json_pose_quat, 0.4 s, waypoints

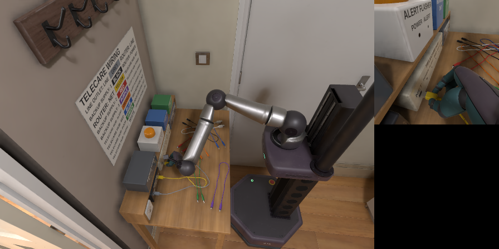R 650 71 841, 60 -1 -80, -3 -100 -1, 3, tips 16 34 124, 16 58 125, 6 45 63, -10 43 56, -22 42 51. Base. Camera 394 685 1845, 14 -67 -73, -99 -13 -6
{"arm": {"position": [0.650, 0.071, 0.841], "rotation": [0.001, -0.948, 0.018, -0.317], "gripper": 0.003, "thumb": [0.016, 0.034, 0.124], "index": [0.016, 0.058, 0.125], "middle": [0.006, 0.045, 0.063], "ring": [-0.010, 0.043, 0.056], "little": [-0.022, 0.042, 0.051]}, "base": [0.000, 0.000, 0.000]}

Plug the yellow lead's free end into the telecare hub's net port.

{"arm": {"position": [0.656, 0.071, 0.841], "gripper": 0.000, "thumb": [0.018, 0.050, 0.118], "index": [0.019, 0.043, 0.119], "middle": [0.006, 0.045, 0.062], "ring": [-0.010, 0.042, 0.056], "little": [-0.021, 0.041, 0.052]}}
